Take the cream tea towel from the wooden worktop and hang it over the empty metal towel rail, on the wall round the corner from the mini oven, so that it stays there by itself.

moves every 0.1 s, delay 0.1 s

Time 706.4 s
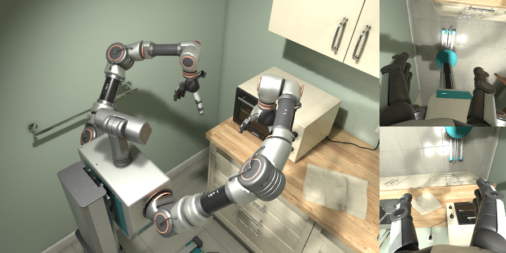C542 R565717477500600500435500576126t500425645i523574647m500574647r477574647e548682398 L500731545500600500565500424126t500576645i523426647m500426647r477426647e424689575

hold
Ri500503499r500503499
Ri500511495r500511495
Ri500517491r500517491
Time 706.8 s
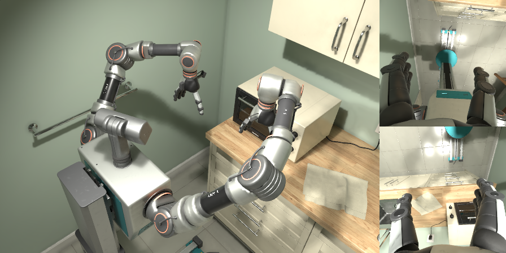C542 R565717477500600500435500576126t500425645i523577645m500574647r477577645e548682398 L500731545500600500565500424126t500576645i523426647m500426647r477426647e424689575

Ri500521487r500521487
Ri500517489r500517489
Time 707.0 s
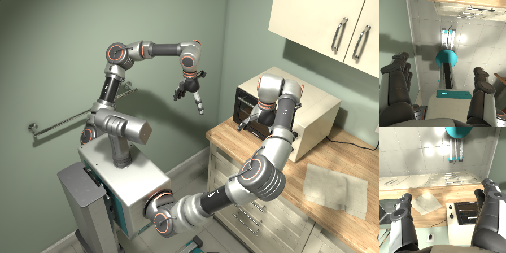C542 R565717477500600500435500576126t500425645i523589639m500574647r477589639e548682398 L500731545500600500565500424126t500576645i523426647m500426647r477426647e424689575

Ri500511492r500511492
Ri500507494r500507494
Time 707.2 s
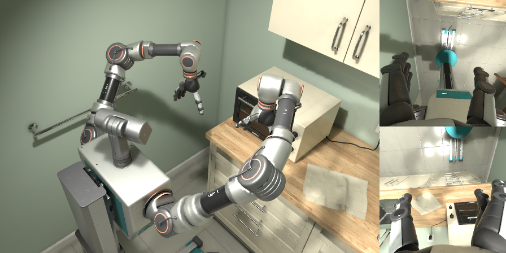C542 R565717477500600500435500576126t500424645i523598633m500574647r477598633e548682398 L500731545500600500565500424126t500576645i523426647m500426647r477426647e424689575

hold
hold
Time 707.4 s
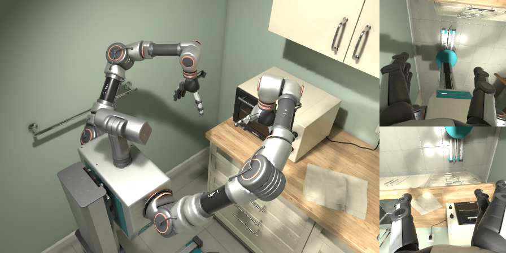C542 R565717477500600500435500576126t500424645i523601630m500574647r477601630e548682398 L500731545500600500565500424126t500576645i523426647m500426647r477426647e424689575

B505500503
B517500511
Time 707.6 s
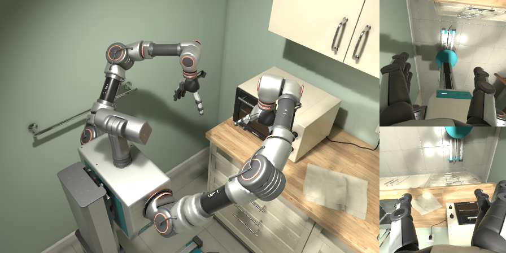C542 R565717477500600500435500576126t500424645i523602629m500574647r477602629e548682398 L500731545500600500565500424126t500576645i523426647m500426647r477426647e424689575

B532500521
B545499530
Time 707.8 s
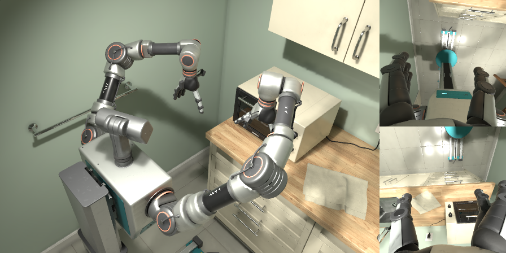C542 R567716481500600501434500575126t500424645i523602629m500574647r477602629e551682402 L500730548501600501567500425126t500576645i523426647m500426647r477426647e424689577

B553498535
B555497537
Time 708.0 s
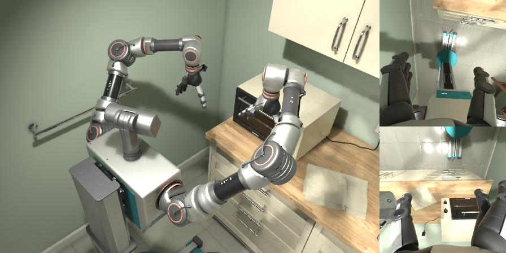C542 R576717500500600500429500570126t500424645i523602629m500574647r477602629e566682421 L505731563500600500571500430126t500576645i523426647m500426647r477426647e427689587

B551496534
B541495528
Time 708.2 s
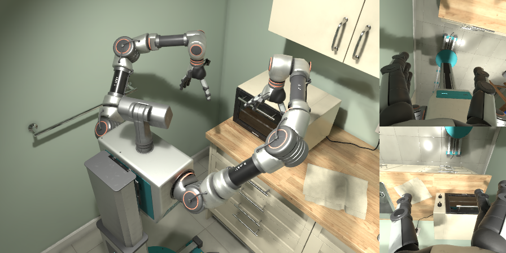C542 R584718516500600500425500566126t500424645i523602629m500574647r477602629e577682436 L509731575500600500575500434126t500576645i523426647m500426647r477426647e429689593

B527496519
B511499508
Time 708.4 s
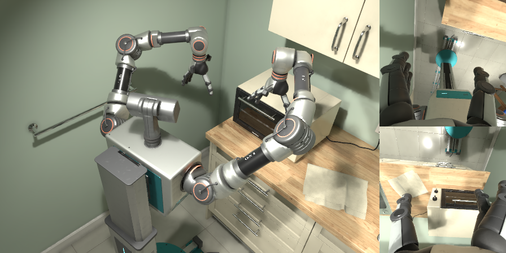C542 R587718525500600500423500564126t500424645i523602629m500574647r477602629e583682444 L511731581500600500577500436126t500576645i523426647m500426647r477426647e430689597

hold
hold
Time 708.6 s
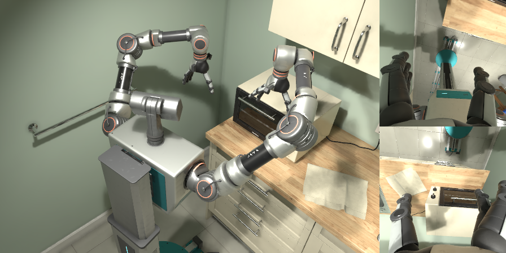C542 R587718525500600500423500564126t500424645i523602629m500574647r477602629e584682445 L511731582500600500577500436126t500576645i523426647m500426647r477426647e430689597

hold
hold
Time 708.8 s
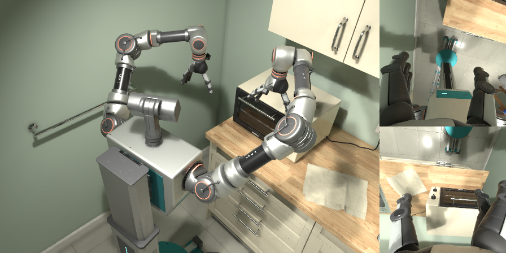C542 R585717523500600500423500564126t500424645i523602629m500574647r477602629e583682444 L509730580500600500577500436126t500576645i523426647m500426647r477426647e430689597

hold
hold
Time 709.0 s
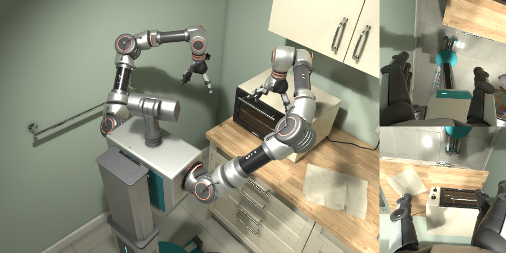C542 R586717524500600500423500564126t500424645i523602629m500574647r477602629e583682444 L510731581500600500577500436126t500576645i523426647m500426647r477426647e430689597

hold
hold
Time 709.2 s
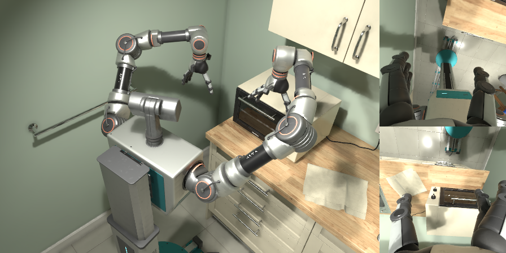C542 R587717525500600500423500564126t500424645i523602629m500574647r477602629e583682444 L510731581500600500577500436126t500576645i523426647m500426647r477426647e430689597

hold
R508506495t500502500m500498500e508508496
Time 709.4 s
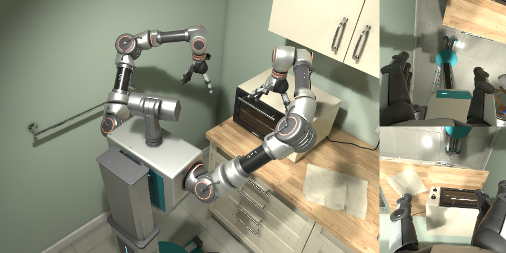C542 R586717524500600500423500564126t500424645i523602629m500574647r477602629e583682444 L510730580500600500577500436126t500576645i523426647m500426647r477426647e430689597

R518512490500499500500t500508500m500492500e516516491
R526517484t500512500m500488500
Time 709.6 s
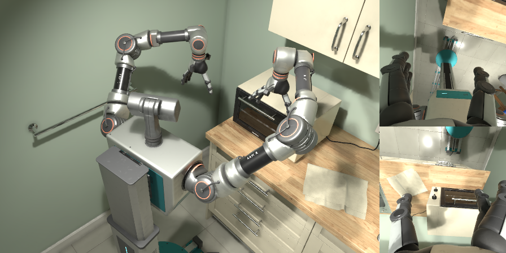C542 R588719523500600500423500564126t500426645i523602629m500572647r477602629e585684443 L510731581500600500577500436126t500576645i523426647m500426647r477426647e430689597

R531520480500498500500t500511500m500489500
R535523477500498500500t500509499m500489499
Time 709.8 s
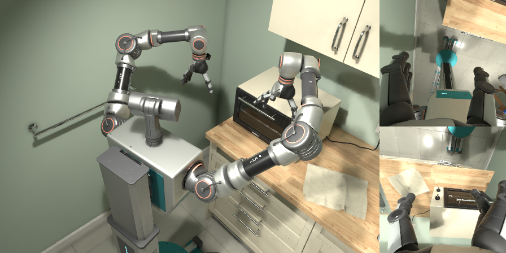C542 R595723519500600500422500563112t500434646i523602629m500564647r477602629e588688440 L510731581500600500577500436126t500576645i523426647m500426647r477426647e430689597

R538525475500498500500t500507499m500489499e517526479
R539526475500498500500t500506500m500489500e518530479
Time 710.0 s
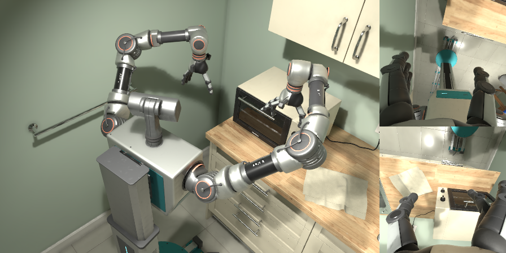C542 R605729512500600501421499561098t500440645i523602629m500555647r477602629e594696433 L510731581500600500577500436126t500576645i523426647m500426647r477426647e430689597

R540527475499498500500t500506500m500488500
R541527474499498499500t500507500m500487500
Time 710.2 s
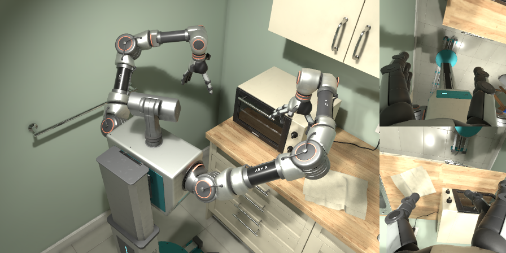C542 R613735507499600500420499560089t500442645i523602629m500549647r477602629e597702429 L510731581500600500577500436126t500576645i523426647m500426647r477426647e430689597

R540527474500498499500t500508500m500488500
R539526474500498500500t500509500m500488500
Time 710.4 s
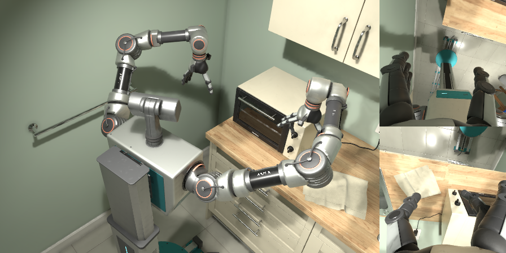C542 R622741501500600500419499559077t500446645i523602629m500541646r477602629e599707424 L510731581500600500577500436126t500576645i523426647m500426647r477426647e430689597

R539526474500497500500t500509500m500488500
R540527474t500509500m500488500
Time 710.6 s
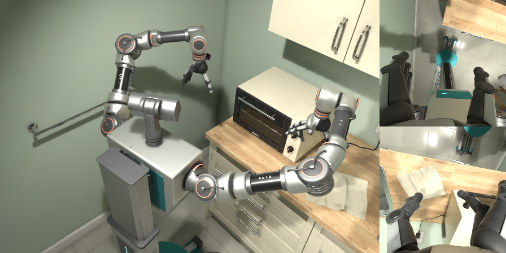C542 R631747495499600501418499557066t500451645i523602629m500534647r477602629e601712421 L510731581500600500577500436126t500576645i523426647m500426647r477426647e430689597

R540527475499498499500t500509500m500495500
R540526475499498499500t500509500m500495500
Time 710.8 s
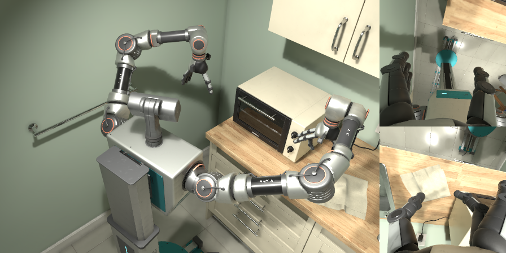C542 R640753489499600500417499556055t500456645i523602629m500528647r477602629e602716418 L510731581500600500577500436126t500576645i523426647m500426647r477426647e430689597

R540526475500498499500t500510500m500497500
R540526474500498499500t500511500m500497500
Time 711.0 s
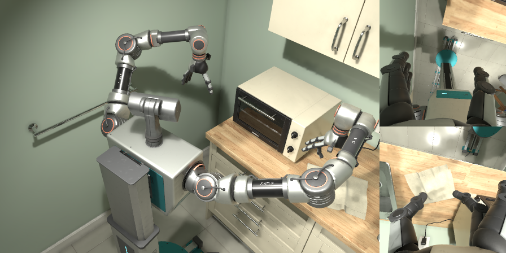C542 R649759483499600500416499554048t500461645i523602629m500527647r477602629e603720417 L510731581500600500577500436126t500576645i523426647m500426647r477426647e430689597

R540526474500498499500t500512500e505519497
R541526475500498499500t500503499i500500501m500494499r500500501
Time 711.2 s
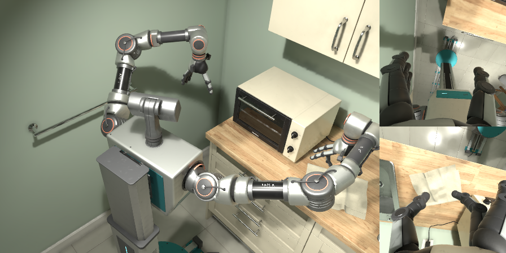C542 R657765477499600500415499553041t500467645i523602629m500526647r477602629e604724416 L510731581500600500577500436126t500576645i523426647m500426647r477426647e430689597

R541527475500498499500t500510497i500498502m500483495r500498502
R540527475500498499500t500504499i500500501m500501500r500500501
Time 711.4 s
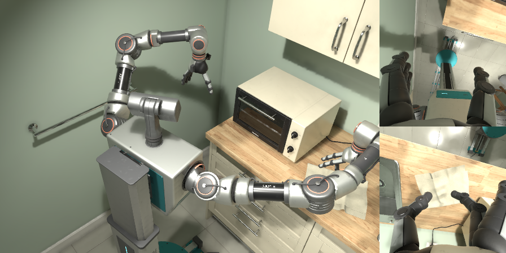C542 R666771471499600500414499551032t500470645i523602629m500520645r477602629e605727417 L510731581500600500577500436126t500576645i523426647m500426647r477426647e430689597

R540527476500498498500t500509498i500498502m500494498r500498502
R537531479499498498500t500501501i500501499m500509502r500501499
